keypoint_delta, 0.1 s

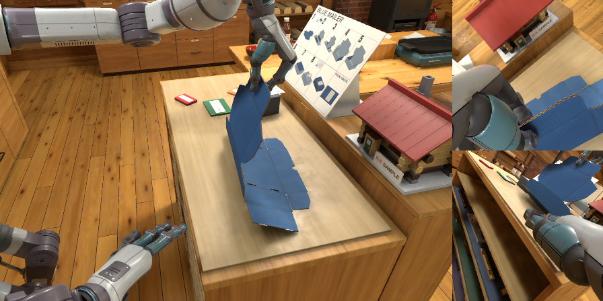R -165 588 373, 14 95 27, 45 -31 84, 35, tips 72 128 92, 38 177 120, 6 190 126. L 81 332 753, -39 92 -5, -92 -39 -11, 0, tips 21 -47 153, 29 -65 154, 7 -65 154. Base. Camera 1388, 0 57 82, 100 1 0

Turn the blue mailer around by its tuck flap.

R500500500t500500500 L495501493499500511500500508t501484495i500511495m500505497 B500500500
